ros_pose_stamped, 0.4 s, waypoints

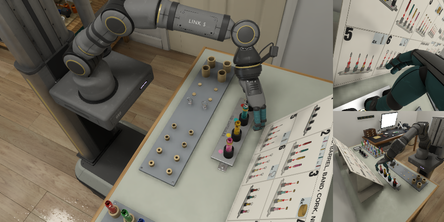R 618 54 967, 1 0 -100, 62 -78 0, 66, tips 15 0 104, 20 78 105, 5 78 105. Base. Camera 731 -416 1636, -39 45 -80, 84 53 -12
pose: {position: {x: 0.6182, y: 0.0536, z: 0.9671}, orientation: {x: -0.944, y: -0.330, z: -0.003, w: 0.000}}
gripper: {position: 0.0655}
thumb: {thumb_x: 0.0150, thumb_y: 0.0003, thumb_z: 0.1044}
index: {index_x: 0.0198, index_y: 0.0784, index_z: 0.1051}
middle: {middle_x: 0.0049, middle_y: 0.0784, middle_z: 0.1049}
base: {forward: 0.0000, left: 0.0000, turn_left: 0.000}

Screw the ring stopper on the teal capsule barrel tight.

pose: {position: {x: 0.6091, y: 0.0471, z: 0.9667}, orientation: {x: -0.944, y: -0.330, z: -0.003, w: 0.000}}
gripper: {position: 0.0628}
thumb: {thumb_x: 0.0120, thumb_y: 0.0033, thumb_z: 0.1050}
index: {index_x: 0.0198, index_y: 0.0786, index_z: 0.1050}
middle: {middle_x: 0.0049, middle_y: 0.0786, middle_z: 0.1050}
base: {forward: -0.0002, left: -0.0001, turn_left: 0.000}
